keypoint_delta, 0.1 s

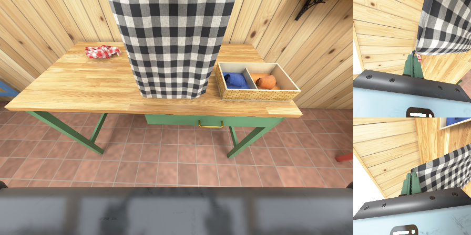R 128 -52 395, 0 50 87, 0 87 -50, 2. L -171 -50 399, 0 50 86, -1 86 -50, 1. Base. Head 0 55. Camera 1242, 0 82 57, 100 0 0

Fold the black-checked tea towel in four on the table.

R500501502500503497500496501 L500501501500496503499504499 B453511499
